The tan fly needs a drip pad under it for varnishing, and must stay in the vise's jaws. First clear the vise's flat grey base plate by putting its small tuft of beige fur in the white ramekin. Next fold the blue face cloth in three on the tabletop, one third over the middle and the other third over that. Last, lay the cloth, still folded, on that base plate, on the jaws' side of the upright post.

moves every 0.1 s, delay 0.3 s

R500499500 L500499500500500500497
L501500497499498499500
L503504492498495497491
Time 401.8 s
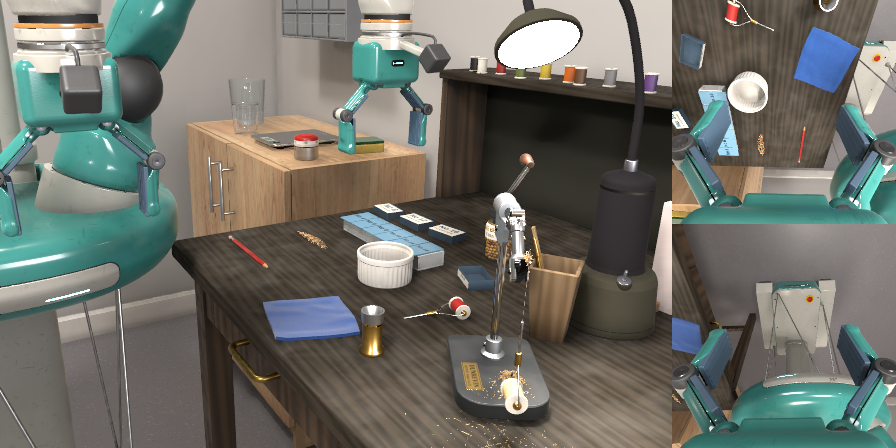C518 R447544374500600500413500450096e382467396 L515544450500600500414500450096e463454488

L504509485497492494500
L506512479495489492491
L508514475494487491500
L509515474494487490492
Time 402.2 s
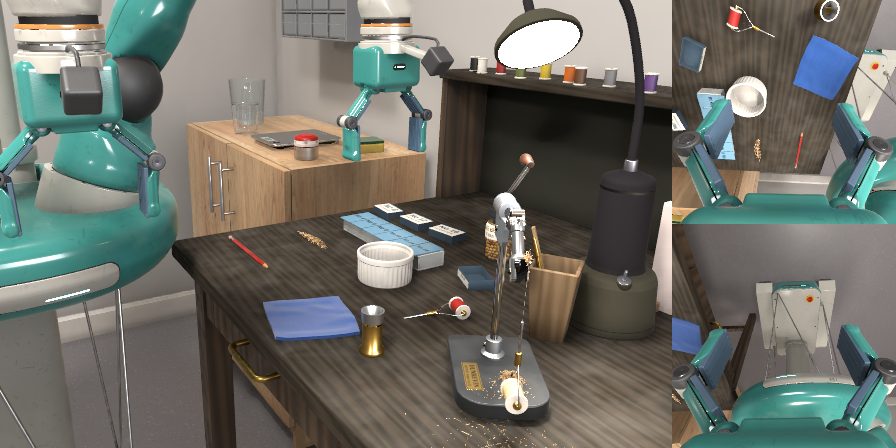C518 R447544374500600500413500450096e382467396 L516546446505600498417503444087e464454487

L509515474493486490500
R499498501 L508515474493486490492
L508515474493486490500
L508515474494486490493
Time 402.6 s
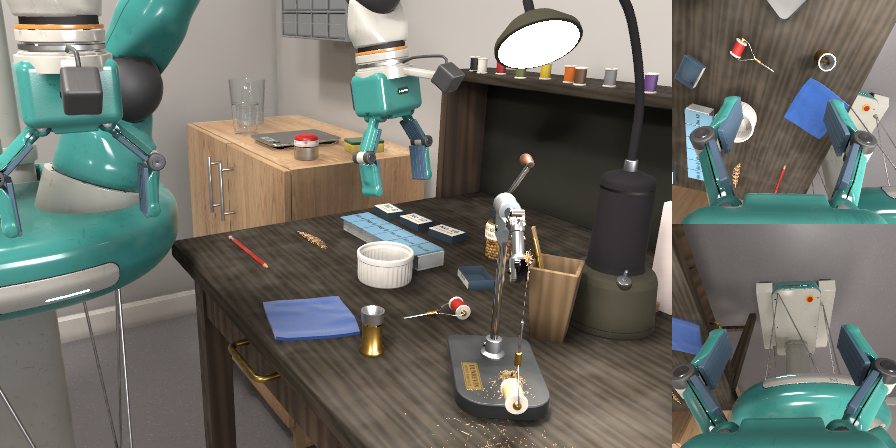C518 R447544374500600500413500450096e382467396 L520552437517598492428507431075e466456484

L509515474494486490500
L509515474493486490493
L508515475493486490500
L508515475493486489493
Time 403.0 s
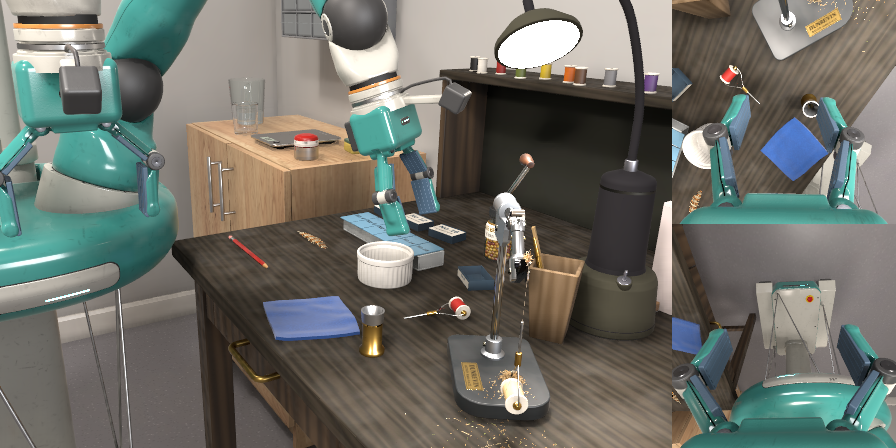C518 R447544374500600500413500450096e381467396 L523559426533594489445510417063e470459478

L509514475493486489500
L509514474493486489493
L509514474494486490500
L509513475494486490496
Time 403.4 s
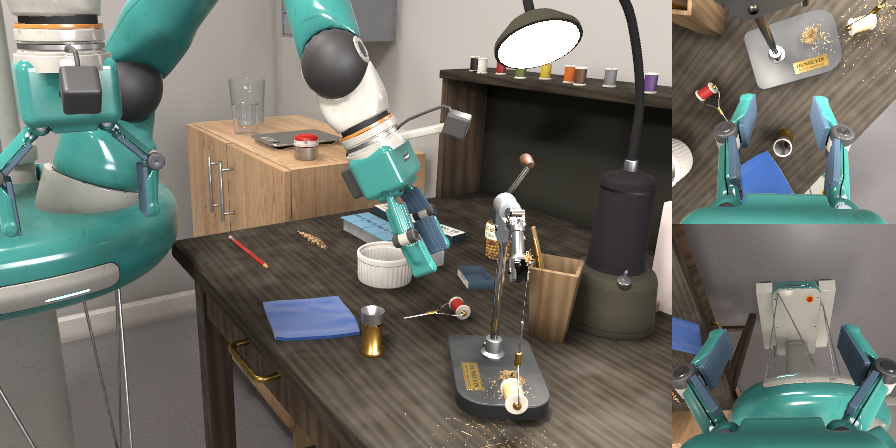C518 R447544374500600500413500450096e381467396 L527567414549587489465508407051e475464467

L508511479494488491500
L506509484495491493500
L503505491497494495500
hold
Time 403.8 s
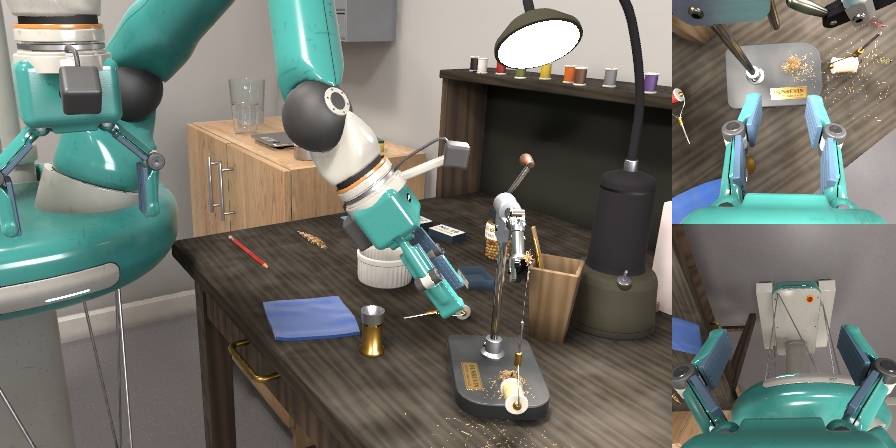C518 R447544374500600500413500450096e381467396 L531574403562578493485503401042e478473454

L500498500
hold
hold
hold
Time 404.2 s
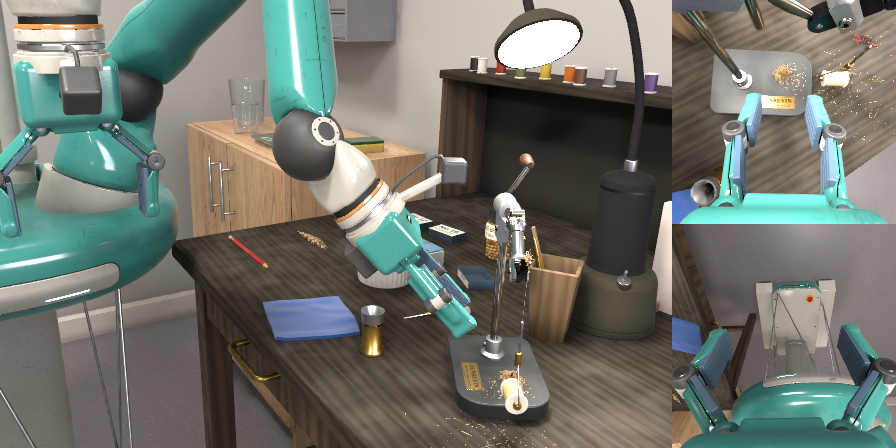C518 R447544374500600500413500450096e381467396 L532576400567574494492500400042e479478448

hold
L500496501
hold
L499497501
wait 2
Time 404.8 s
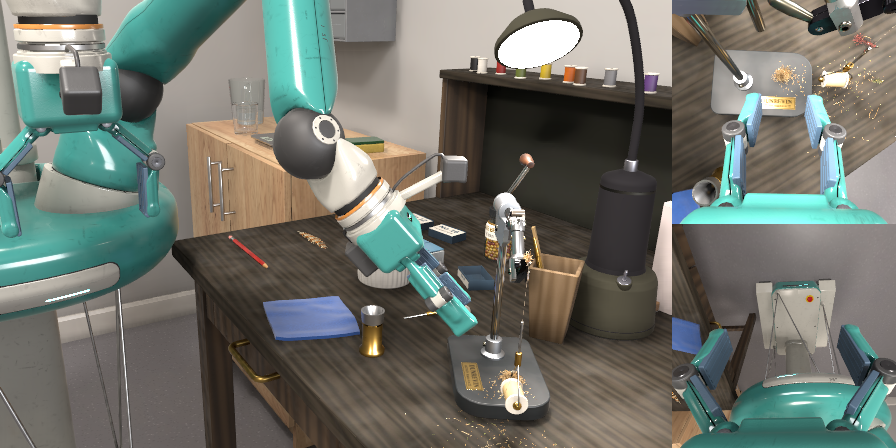C518 R447544374500600500413500450096e381467396 L532575400567574494492500400042e479477448

L506504500
L513511500
L521521500
L526526499
L525525499
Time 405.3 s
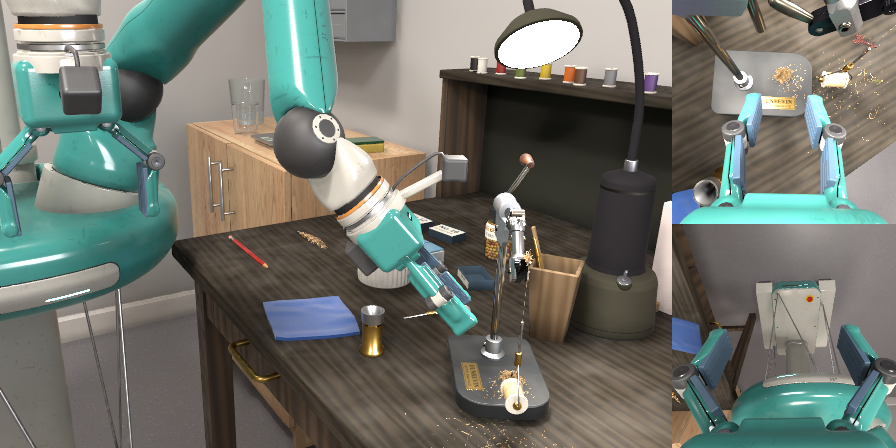C518 R447544374500600500413500450096e381467396 L533576400567574494492500400042e480478448

L521521499
L514515500
L509510500
L506507500
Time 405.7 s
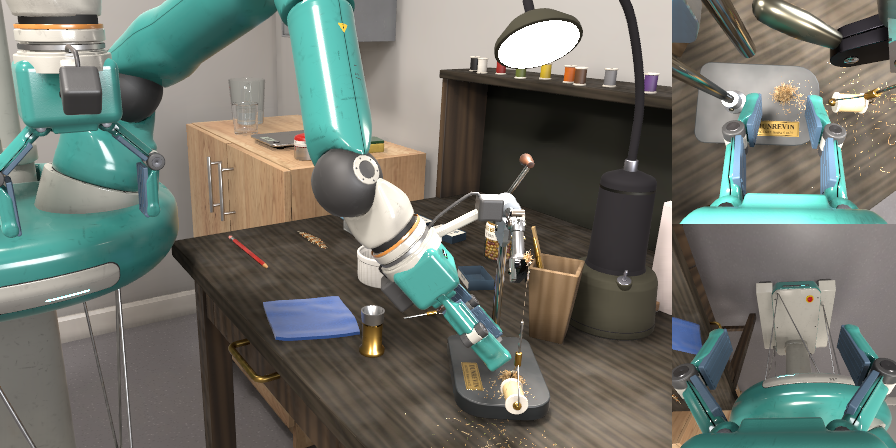C518 R447544374500600500413500450096e381467396 L543587400567574495492500400042e485488445

L505506500
L503503500
hold
hold
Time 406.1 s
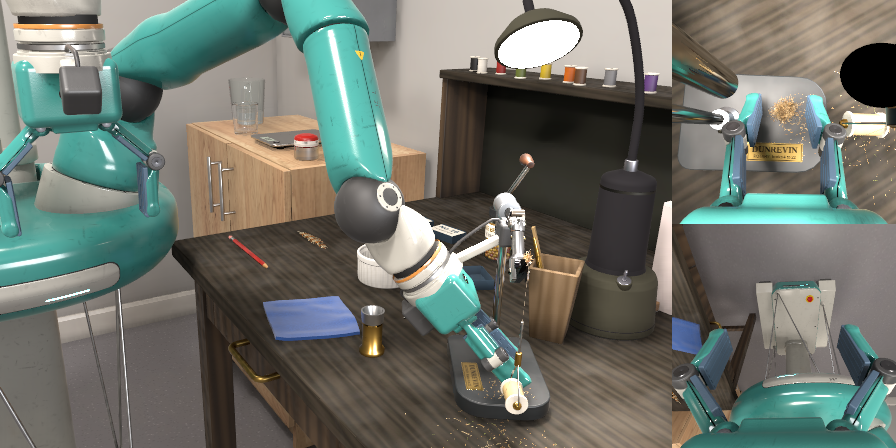C518 R447544374500600500413500450096e381467396 L548593399567574495492500400042e488494444

L501500501500500501490
L501498501500500501490
L501498501500500500490
L500498501500500500490
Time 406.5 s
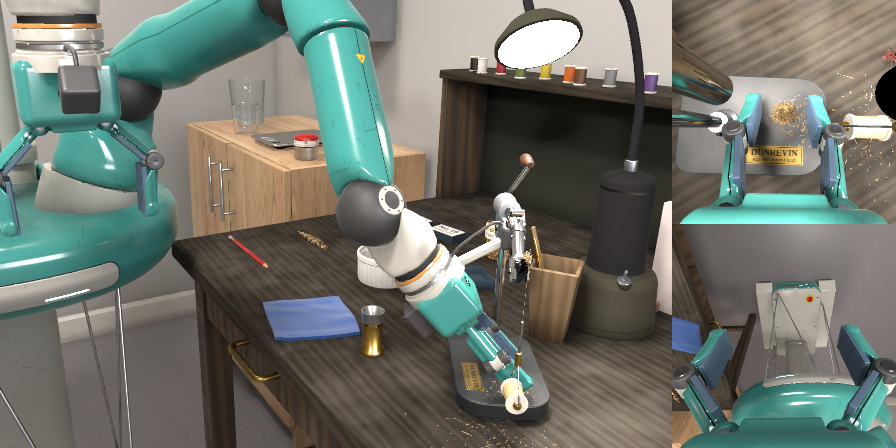C518 R447544374500600500413500450096e381467396 L548593399567574495492500400042e488495444

L500498501500500500481
hold
hold
hold
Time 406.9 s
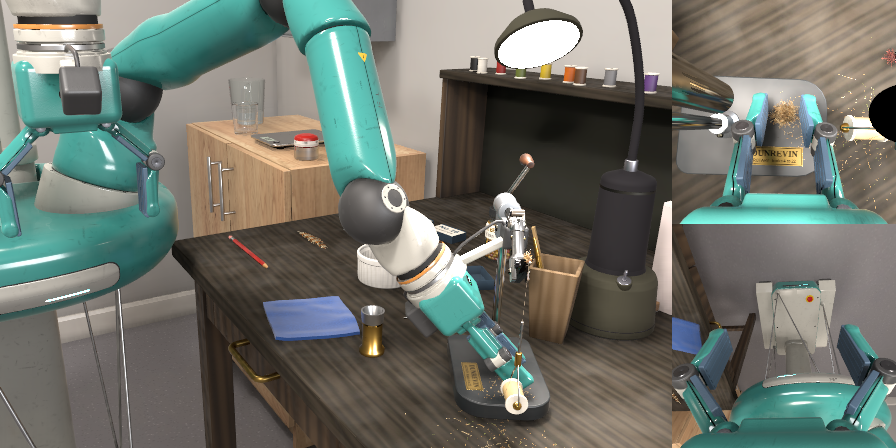C518 R447544374500600500413500450096e381467396 L548593399566575495492500400029e488494444

hold
hold
hold
hold
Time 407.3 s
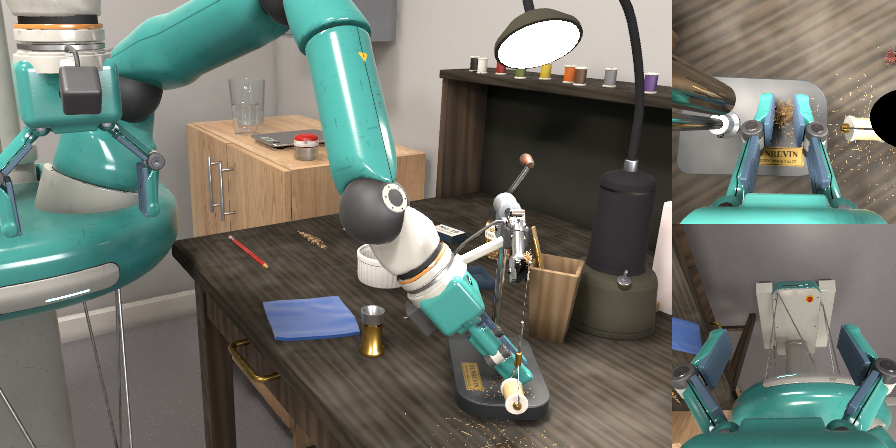C518 R447544374500600500413500450096e381467396 L548593399566575495492500400017e488494444

hold
L499496500
L496490500
L492483501
L485473502
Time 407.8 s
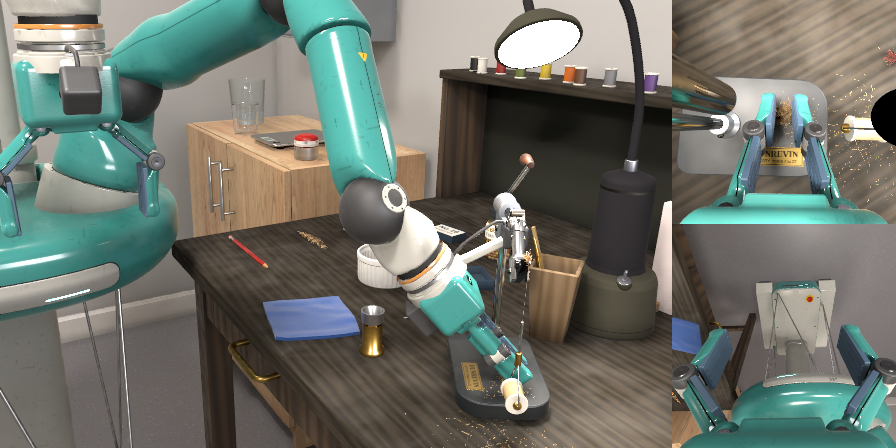C518 R447544374500600500413500450096e381467396 L548593399566575495492500400016e488494444

L478466503
L471462507500500501500
L467464514501501504500
L471473528502502509500
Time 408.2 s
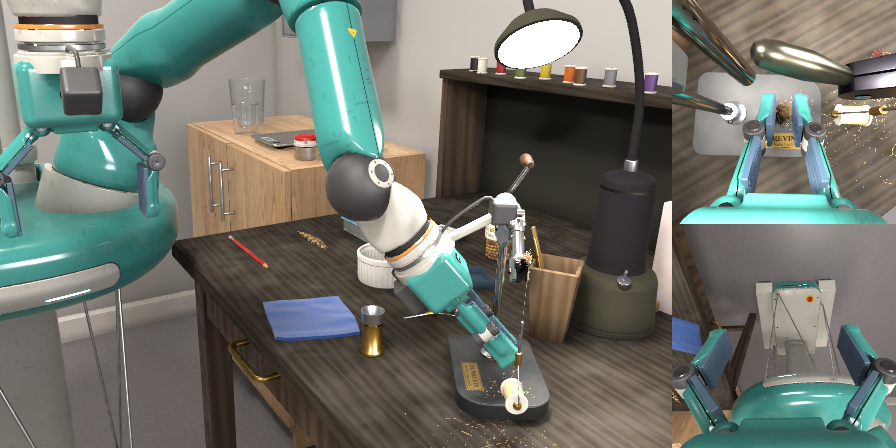C518 R447544374500600500413500450096e381467396 L542583400567574494492500400016e484485447

L478485542502504514500
L484495551502505517500
L488499554503506517500
L490501554504508516500
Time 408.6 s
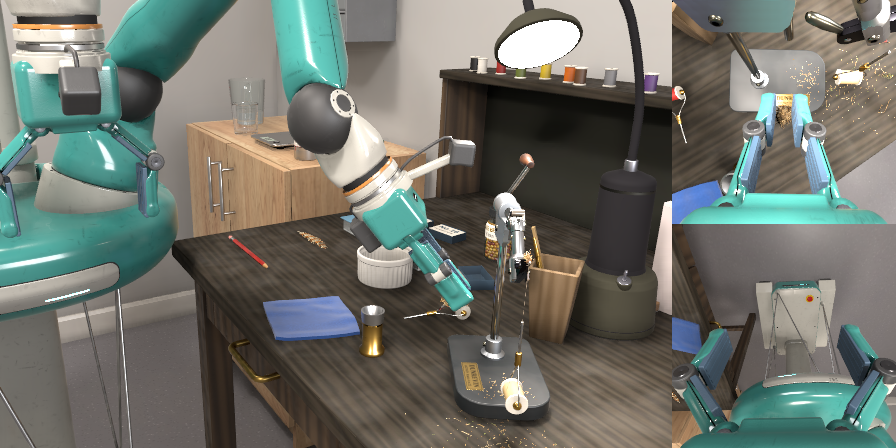C518 R447544374500600500413500450096e382467396 L531572411558582494488501401016e478470458

L491502554505510516500
L492503553505512515500
L493504552505514513500
L493504551505514512500
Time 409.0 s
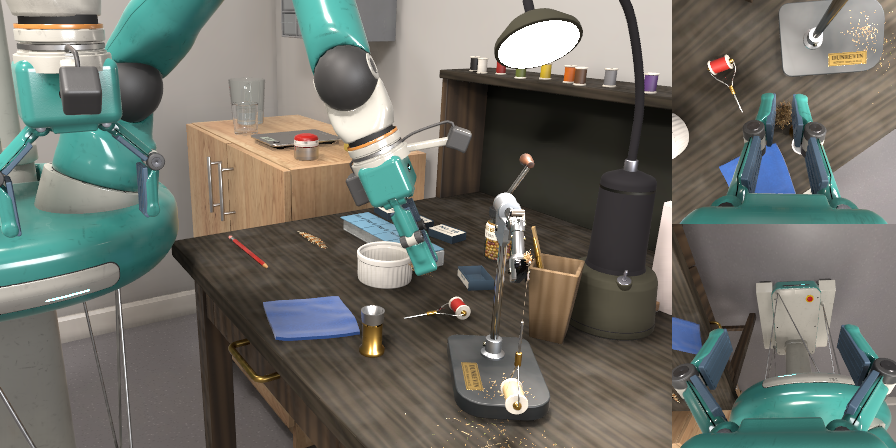C518 R447544374500600500413500450096e382467396 L526572430539592493479501402016e477465471

L494504551505514512500
L494504551506514512500
L494504550506514512500
L494506549505513511500
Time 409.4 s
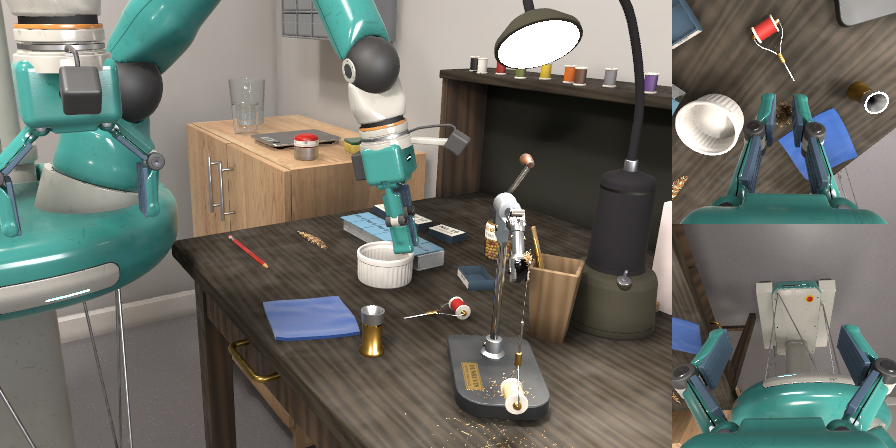C518 R447544374500600500413500450096e381467396 L523575455517598494458502409016e475462486

L494508547504511509500
L495509536
L497507523
L499503511501501500500
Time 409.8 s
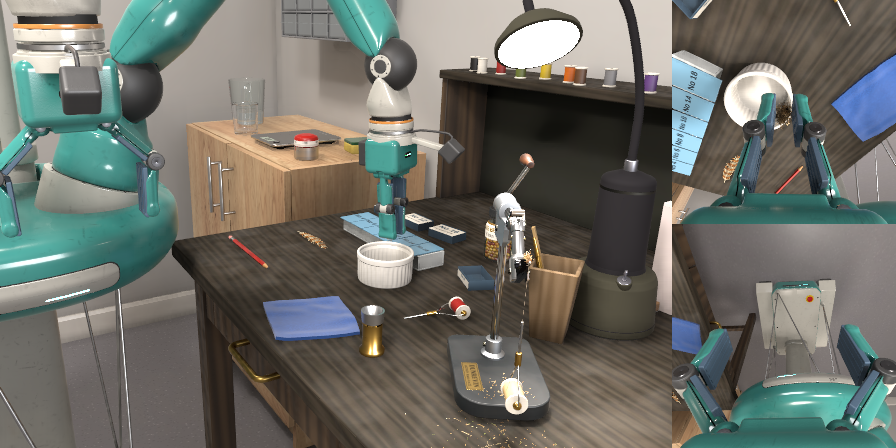C518 R447544374500600500413500450096e381467396 L520578476501600499442500419016e477464492

L500500504
hold
hold
L500506498
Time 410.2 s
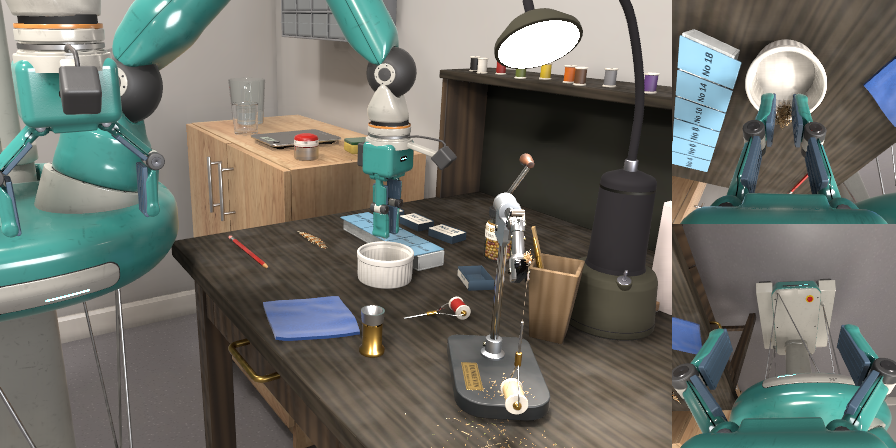C518 R447544374500600500413500450096e381467396 L520580482500600500440500420016e477465494

L500515496
L500524497
L500527498
L500524499
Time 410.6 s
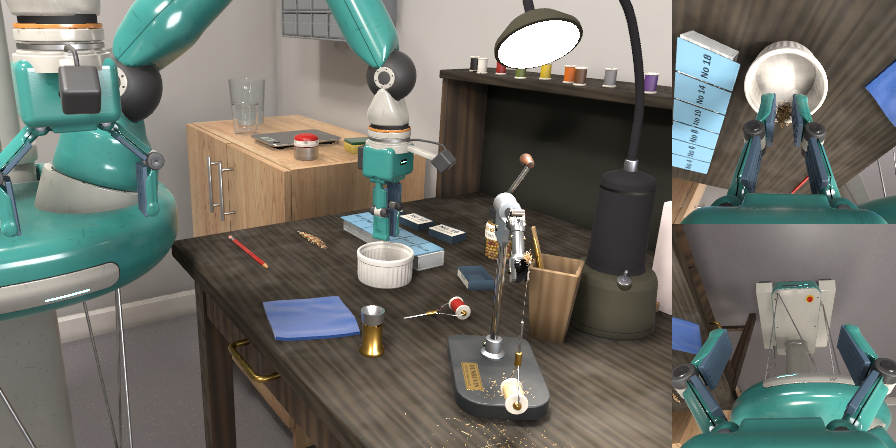C518 R447544374500600500413500450096e381467396 L520584481500600500440500420016e480467494

L500518500500500500515
L499509501
hold
hold
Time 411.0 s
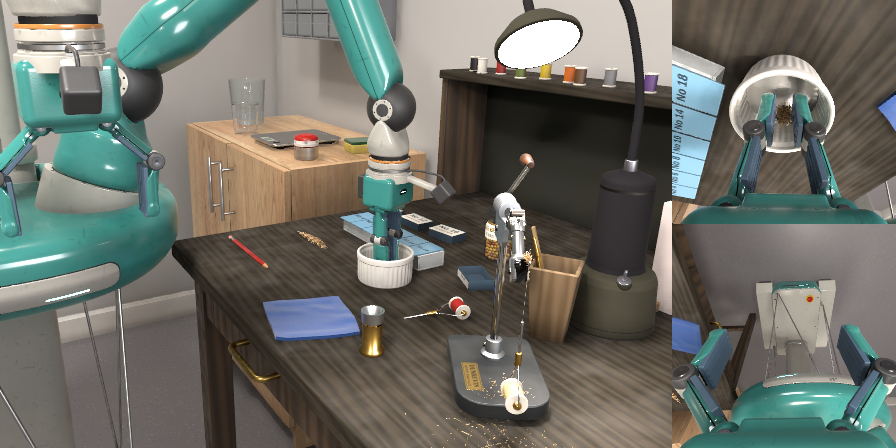C518 R447544374500600500413500450096e381467396 L520594480500600500440500420016e486474493

L500499500
hold
hold
hold
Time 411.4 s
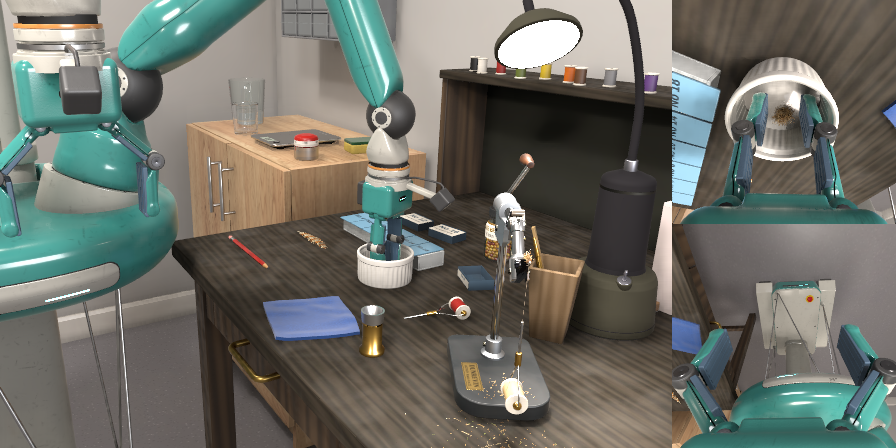C518 R447544374500600500413500450096e381467396 L520595481500600500440500420031e487474493

L500490501
L500481501
L499467500
L497459498500502500508
L489467494500508500500
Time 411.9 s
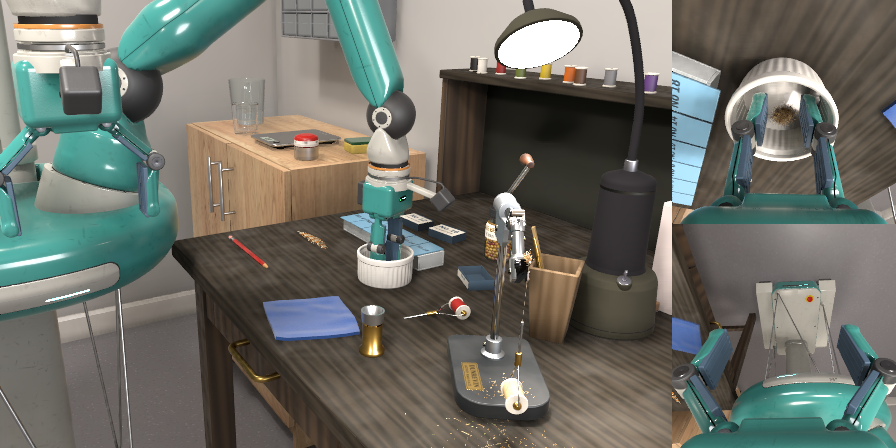C518 R447544374500600500413500450096e381467396 L520593481500600500440500420031e485472493

L481482490500514500517
L477493488500518501500
L476496487499519501511
L475498486499518500500
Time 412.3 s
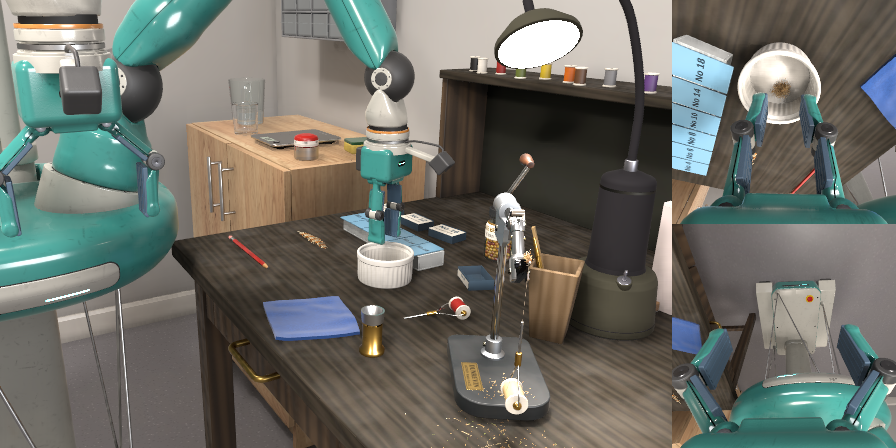C518 R447544374500600500413500450096e381467396 L518581479500600501436501423034e477465493

L474500486500518500512
L472503485500518500500
L471507484500518500512
L468513483500518501500
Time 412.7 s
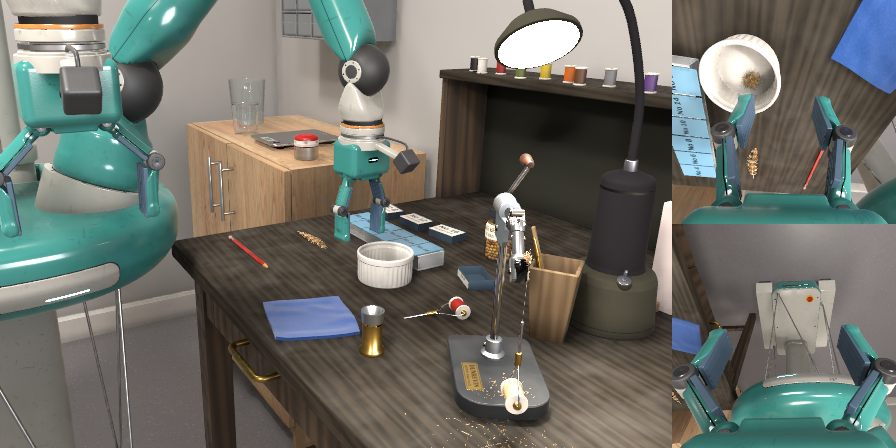C518 R447544374500600500413500450096e381467396 L507579473500600500416500445057e472460492

L468517483500517501506
L474514487499513500500
L482508491499508500500
L491503496
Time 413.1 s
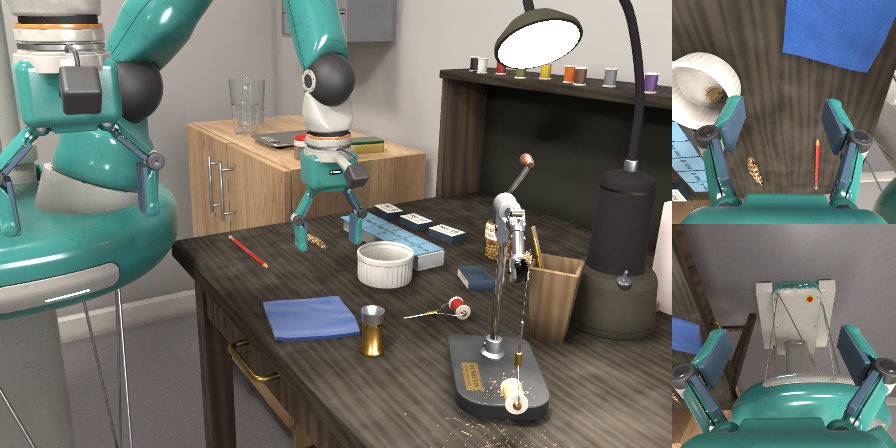C518 R447544374500600500413500450096e381467396 L496583467500600501406500466073e472460489

hold
L500499500
hold
L500501501500501500500
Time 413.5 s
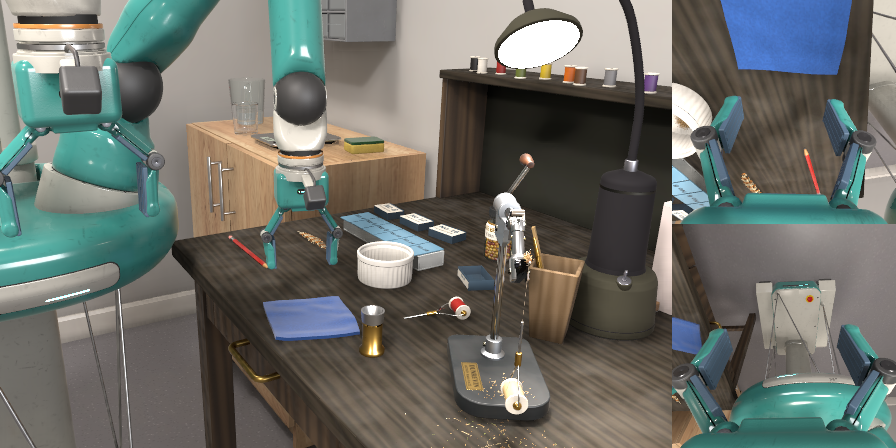C518 R447544374500600500413500450096e381467396 L488587463500600500402500479076e475462486

L501511502500503500500
L502522503500504500500
L502525503
L501522500
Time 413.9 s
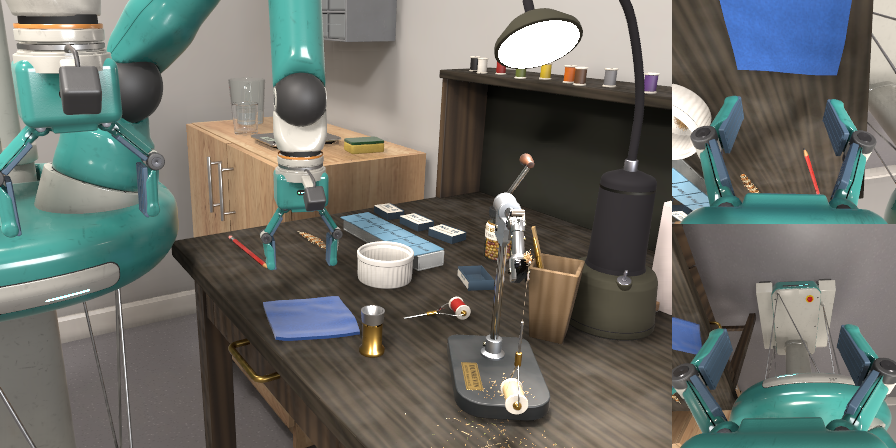C518 R447544374500600500413500450096e381467396 L488588463500600500402500480076e475462486

L500515499
L500508498
L501503495
L502499492
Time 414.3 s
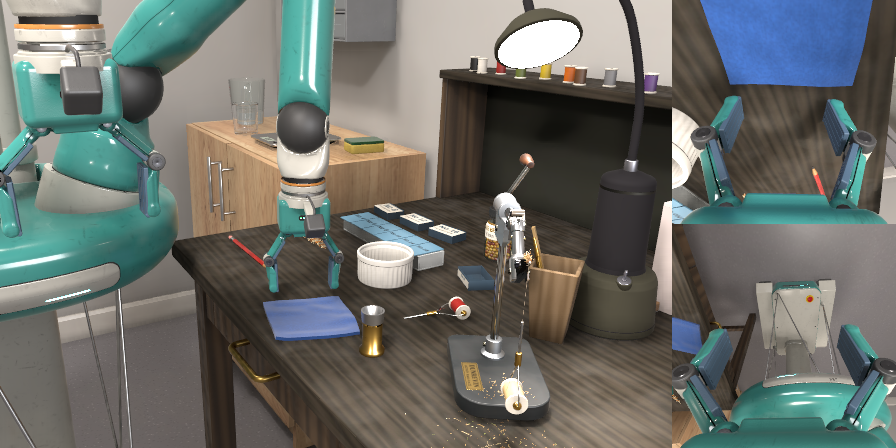C518 R447544374500600500413500450096e381467396 L488599463499600500401499483076e485472482

L501496492
L501494493
L501491494
L501490494
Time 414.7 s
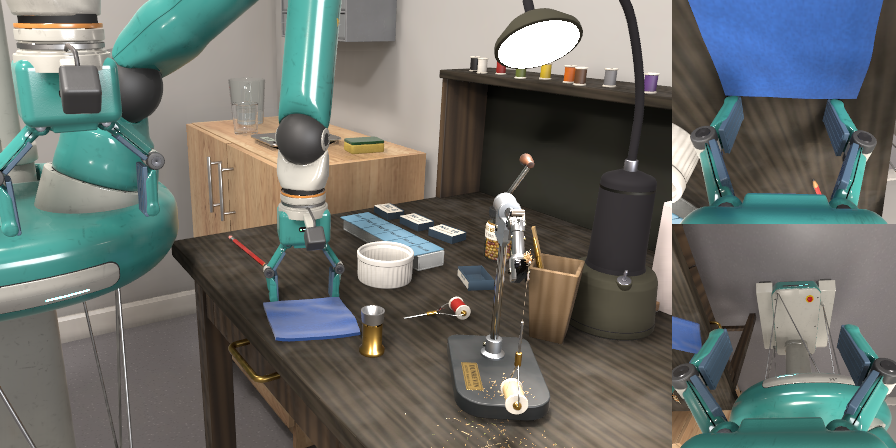C518 R447544374500600500413500450096e381467396 L489600461500600500401500483076e486473480

L501491492
L502493490
L502495488
L502496487
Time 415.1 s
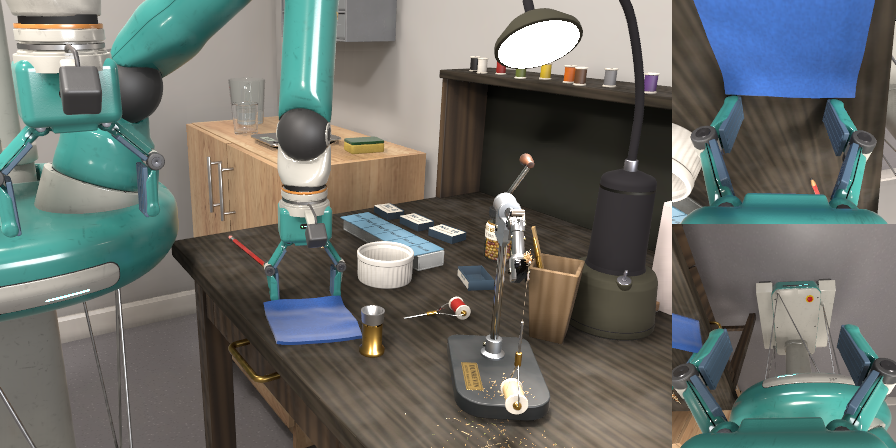C518 R447544374500600500413500450096e381467396 L489597458500600500401500483076e484470479

L502498486
L502499485
L502500485
L503500484
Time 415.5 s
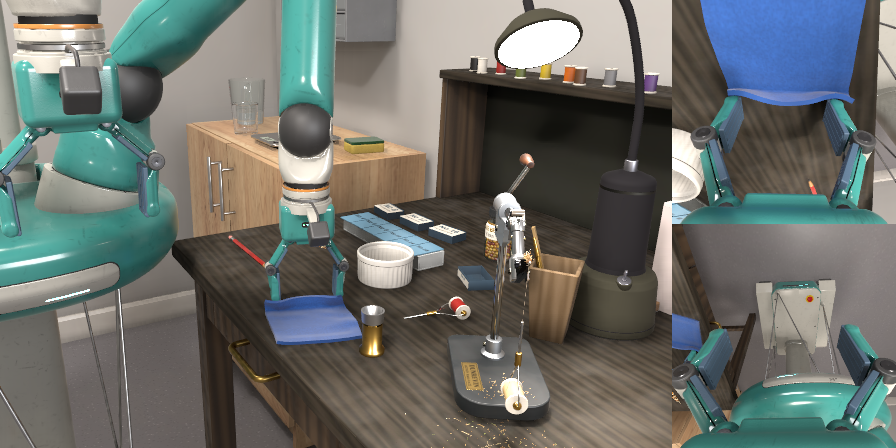C518 R447544374500600500413500450096e381467396 L490596453500600500401500483076e483470476

L502501485
L502501486
L501500489
L501499492
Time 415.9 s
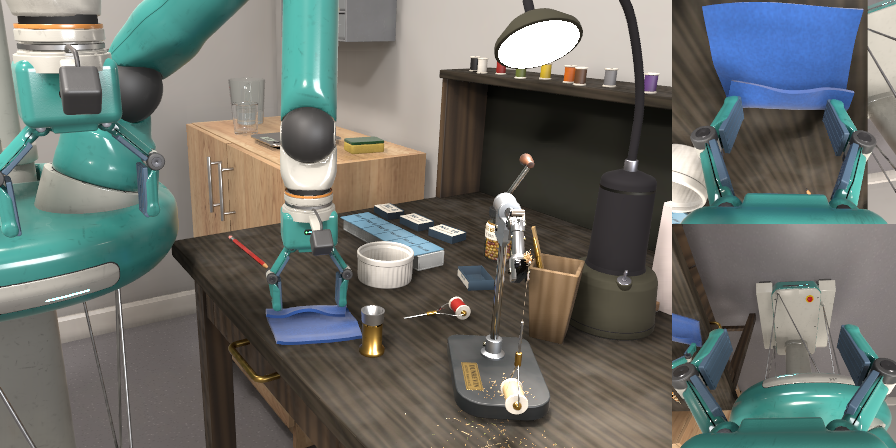C518 R447544374500600500413500450096e381467396 L491597447500600500401500483076e484472473

L501496496
L501491498
L500486500
L499484502
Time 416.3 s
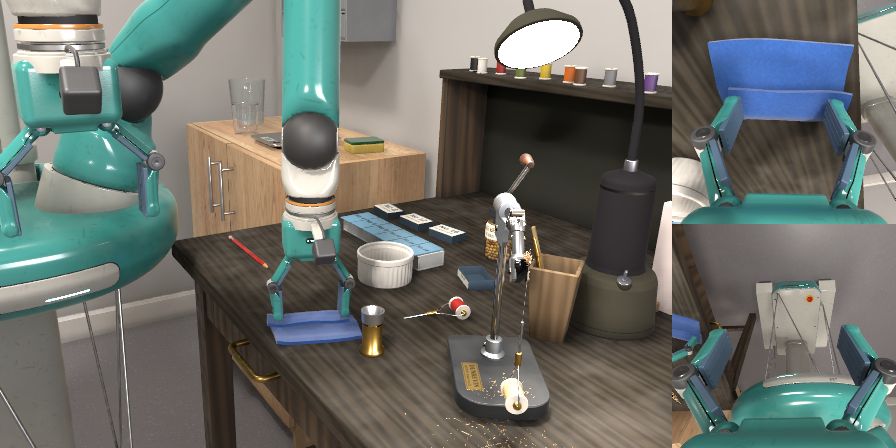C518 R447544374500600500413500450096e381467396 L492597441500600500401500483076e484473469

L499489502
hold
hold
hold
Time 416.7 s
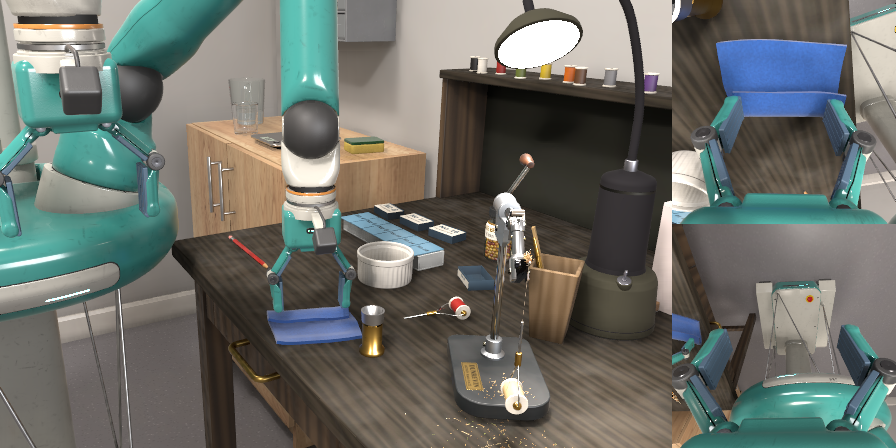C518 R447544374500600500413500450096e381467396 L492593441500600500401500483076e482470471

hold
L498498515
L496498528
R500498501 L495502528
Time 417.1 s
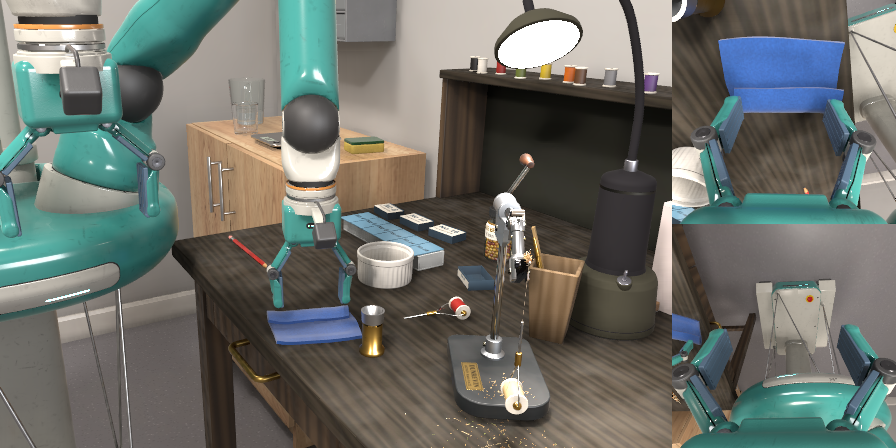C518 R447544374500600500413500450096e381467396 L492592441500600500401500483076e481469471

L496508518
L498514508
L500517502
L500514498
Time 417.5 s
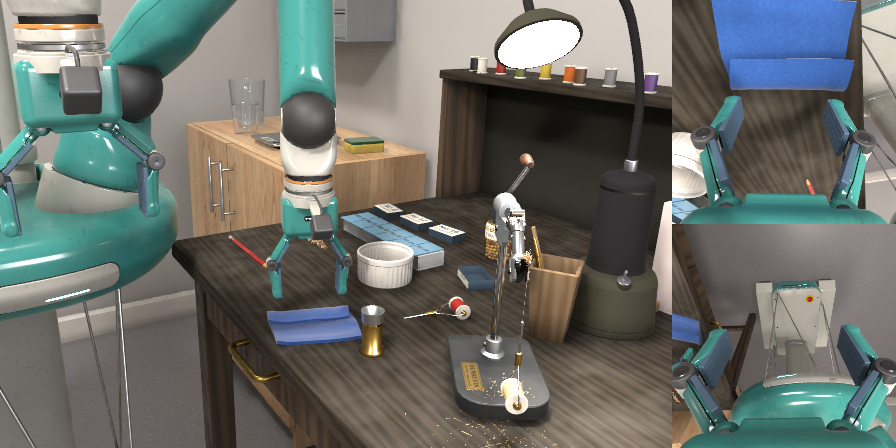C518 R447544374500600500413500450096e381467396 L491593450500600500401500483076e481468476

L500508497
L501502495
L502498493
L501495493
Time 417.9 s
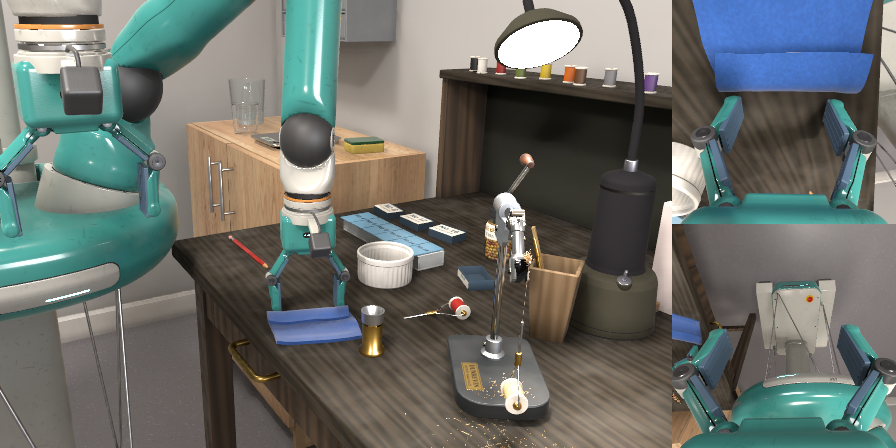C518 R447544374500600500413500450096e382467396 L490600451500600500401500483076e486474474

L500492495
L501490495
L501489495
L501489493
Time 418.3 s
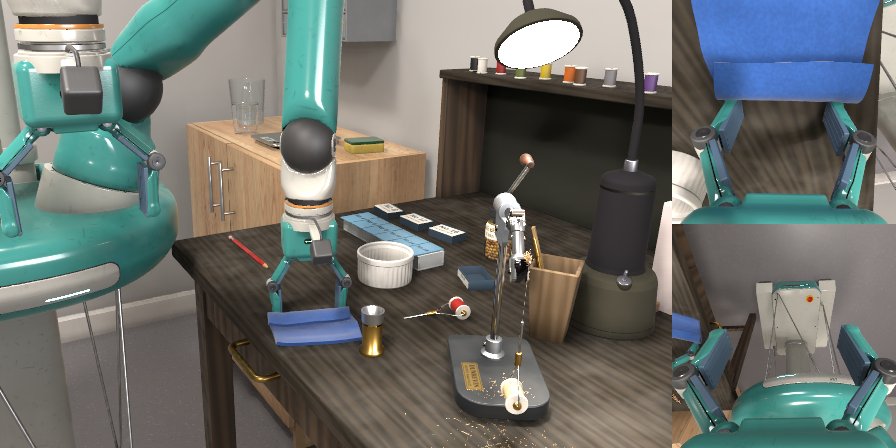C518 R447544374500600500413500450096e382467396 L491600449500600500401500483076e485473473

L502490492
L502491490
L501492488
L501494487
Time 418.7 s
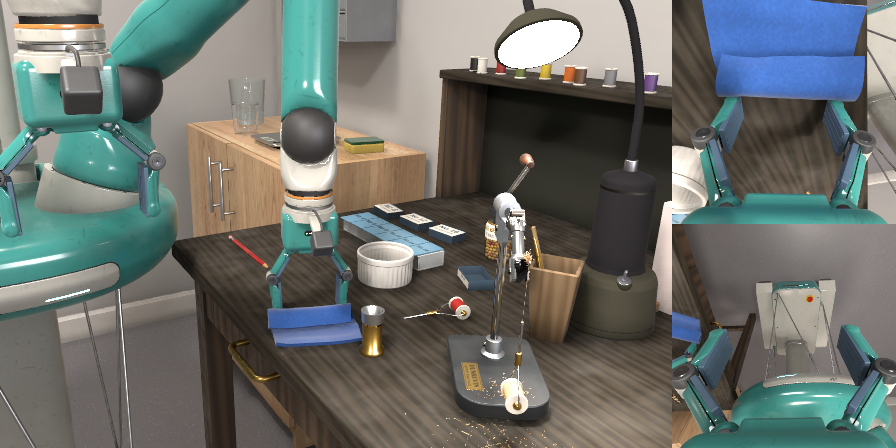C518 R447544374500600500413500450096e382467396 L491596446500600500401500483076e483471473

L502497488
L502499489
L502500490
L501501490
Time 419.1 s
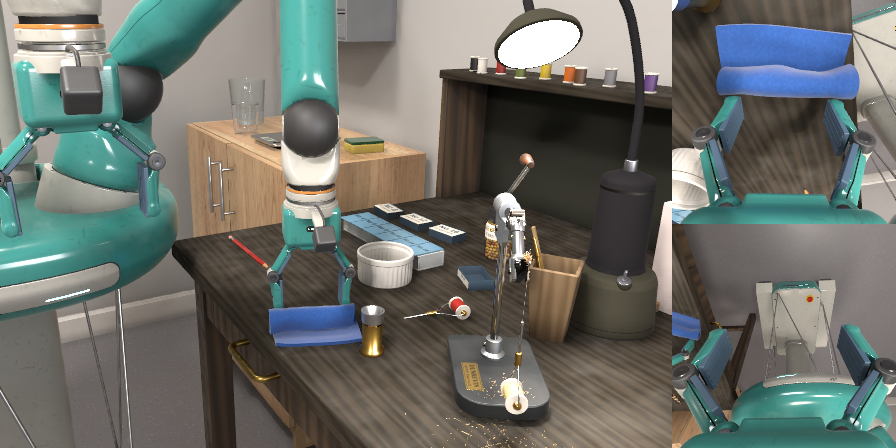C518 R447544374500600500413500450096e382467396 L492593441500600500401500483076e482470471

L501503491
L501505493
L501506495
L501506496
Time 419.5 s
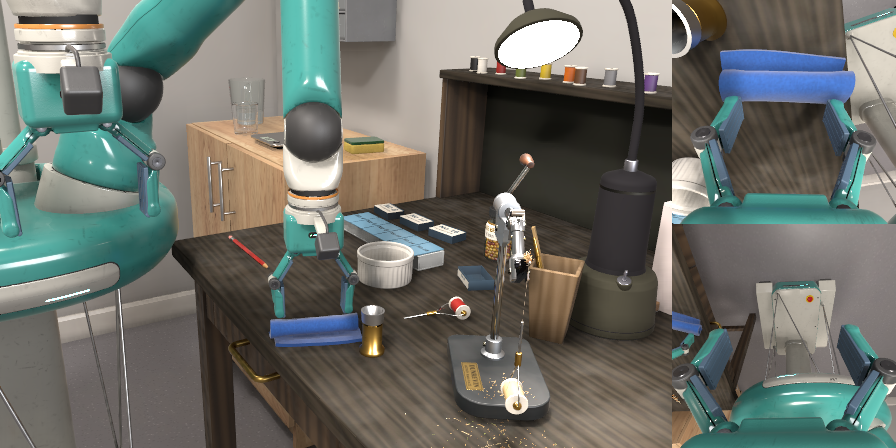C518 R447544374500600500413500450096e382467396 L493594436500600500401500483076e483472467

L500505498
L500504500
hold
L500496500
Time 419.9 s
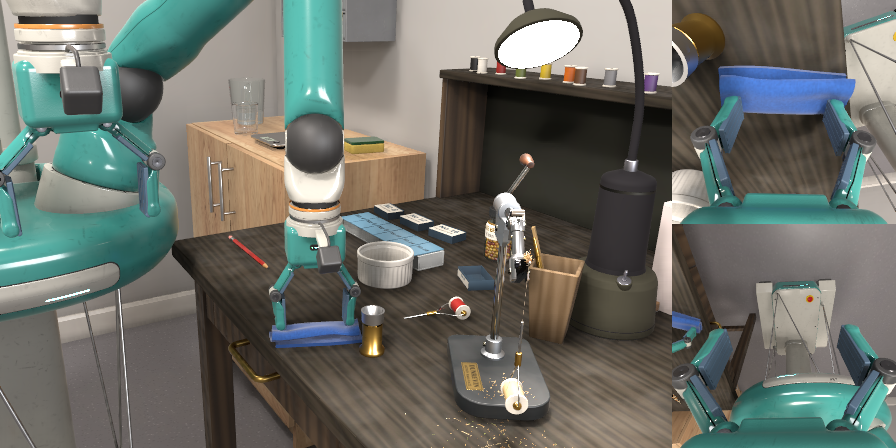C518 R447544374500600500413500450096e382467396 L494598434500600500401500483076e485475464

L500489500
L499480501
L499475501500499500497
L499478501499492499496
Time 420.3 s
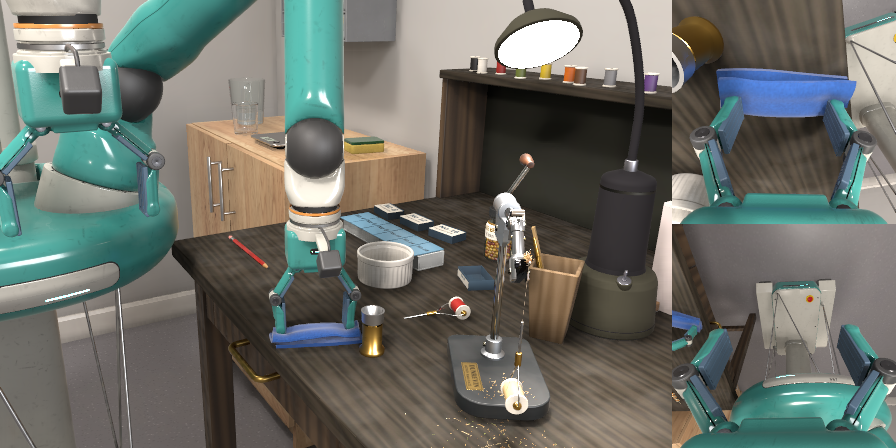C518 R447544374500600500413500450096e382467396 L494597434500600500401500483076e484474465

L498484500498485498507
L498487499498481497500
L498487498498481497500
L498488498498481497500
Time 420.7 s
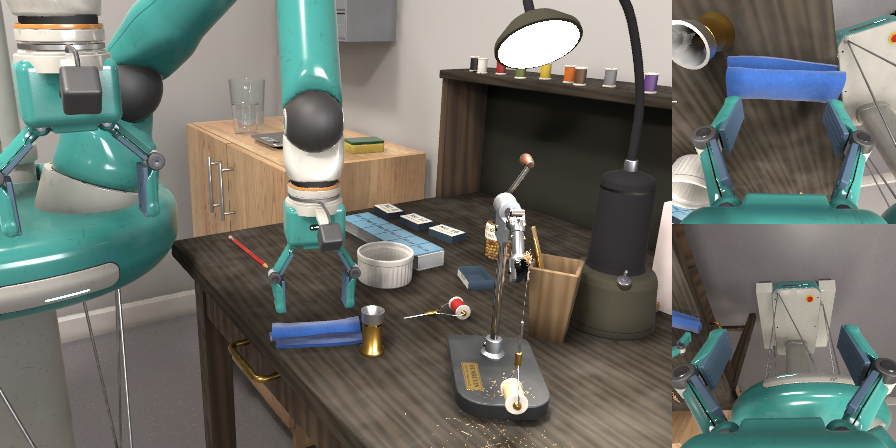C518 R447544374500600500413500450096e382467396 L493589434501600499403501475072e479468469

L497490499498481497496
L497494499498481497500
L498497499498481498495
L498498499498481498500
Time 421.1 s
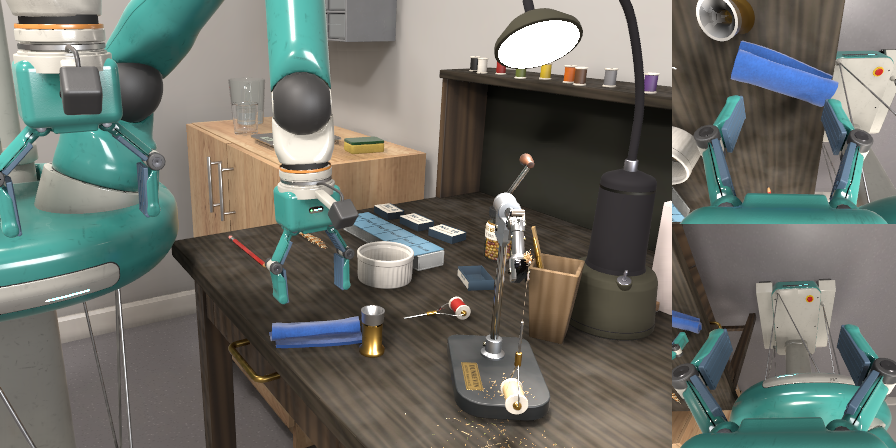C518 R447544374500600500413500450096e382467396 L492585433505600497412504452073e476465470

L498498498498480497500
L497498498498480497500
L497499499498481497497
L498499499498481497507
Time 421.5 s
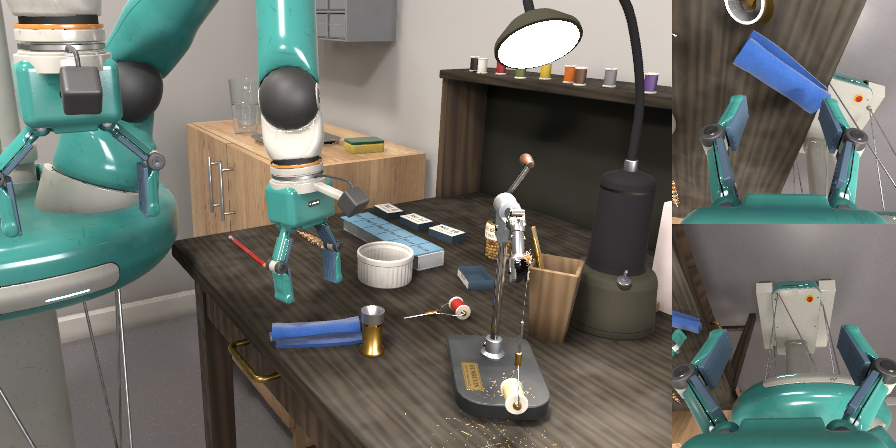C518 R447544374500600500413500450096e382467396 L492584433510599497429505430068e475464470

L498498499498481497500
L497498499498481497500
L497498499498481497496
L497498499498481497500
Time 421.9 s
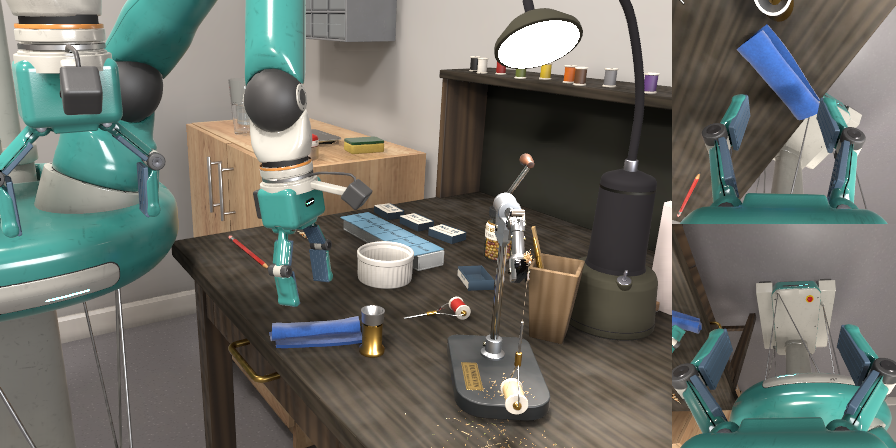C518 R447544374500600500413500450096e382467396 L491584432515599498452505412065e474463468

L498499499498480497495
L498499499498480497500
L497498499498481497500
L497498499498481497500
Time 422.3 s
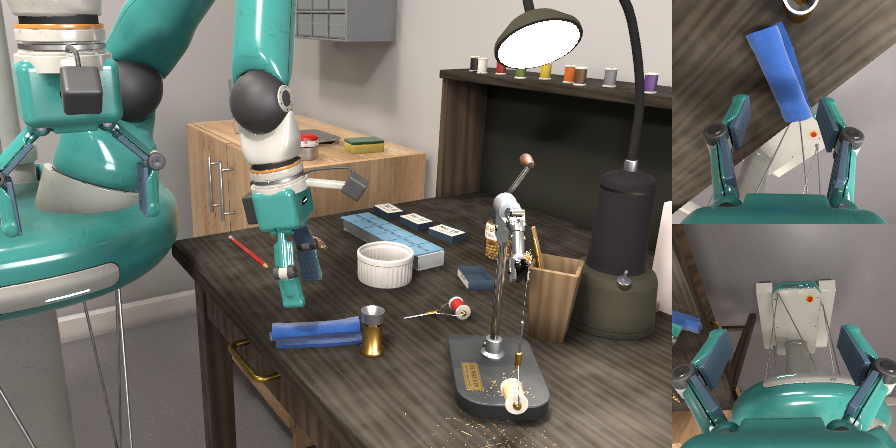C518 R447544374500600500413500450096e382467396 L490583431521598500482504402060e473463465

L497498499498482497500
L499498500498489498500
L499499501499496499503
L500499501
